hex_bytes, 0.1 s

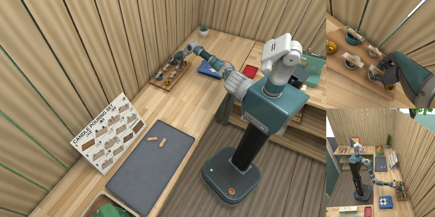R 55 1095 1283, -1 100 -1, -85 0 52, 15, tips 14 31 125, 23 61 126, 6 61 126, -10 41 61, -22 40 55. Base. Camera 1187, -5 79 61, 100 6 0

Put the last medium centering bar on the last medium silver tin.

7F47F583980385E802FF6800800800800800800800800800800800800800800800800800800
